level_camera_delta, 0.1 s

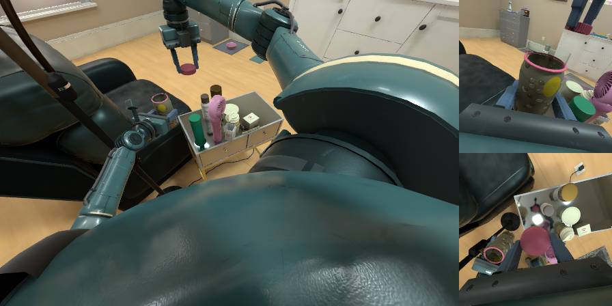R -152 281 570, 0 100 -1, 88 0 48, 55. L -246 402 472, 21 24 95, 98 0 -22, 59. Camera 570, 0 83 56, 100 0 0

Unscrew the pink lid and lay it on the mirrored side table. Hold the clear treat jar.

R546516523501513500490 L500500500500500500490
